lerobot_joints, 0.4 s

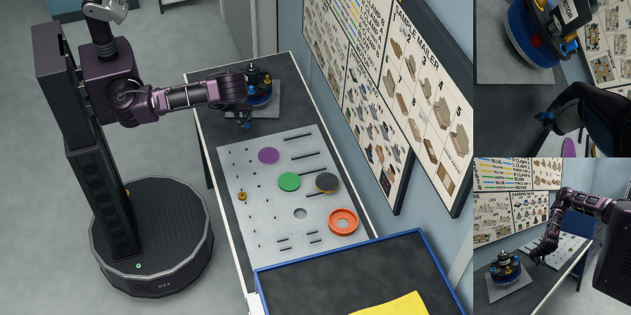R joints 103 16 -138 123 -144 73 -73, 445 -69 52, 9 -33 -94, 97 26 0, 4, tips 13 28 104, 13 50 105, 5 38 53, -8 35 47, -18 35 43. Torso joints 590. Base. Camera 131 -1399 1577, 12 61 -78, 96 -28 -7
{"j1.pos": 102.5, "j2.pos": 16.3, "j3.pos": -138.1, "j4.pos": 123.1, "j5.pos": -144.0, "j6.pos": 72.8, "j7.pos": -73.4, "grip.pos": 4, "thumb_x.pos": 13.1, "thumb_y.pos": 27.7, "thumb_z.pos": 104.0, "index_x.pos": 13.5, "index_y.pos": 50.2, "index_z.pos": 105.3, "middle_x.pos": 5.0, "middle_y.pos": 37.7, "middle_z.pos": 52.9, "ring_x.pos": -8.1, "ring_y.pos": 35.3, "ring_z.pos": 47.4, "little_x.pos": -18.1, "little_y.pos": 35.2, "little_z.pos": 42.7, "t1.pos": 590.0, "forward.pos": 0.0, "left.pos": 0.0, "turn_left.pos": 0.0}

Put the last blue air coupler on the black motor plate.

{"j1.pos": 102.8, "j2.pos": 16.3, "j3.pos": -137.9, "j4.pos": 123.3, "j5.pos": -143.6, "j6.pos": 72.8, "j7.pos": -73.5, "grip.pos": 0, "thumb_x.pos": 14.1, "thumb_y.pos": 37.6, "thumb_z.pos": 101.3, "index_x.pos": 15.1, "index_y.pos": 41.2, "index_z.pos": 102.0, "middle_x.pos": 5.0, "middle_y.pos": 37.7, "middle_z.pos": 52.8, "ring_x.pos": -8.2, "ring_y.pos": 34.7, "ring_z.pos": 48.0, "little_x.pos": -17.8, "little_y.pos": 35.2, "little_z.pos": 42.6, "t1.pos": 590.0, "forward.pos": 0.0, "left.pos": 0.0, "turn_left.pos": 0.0}
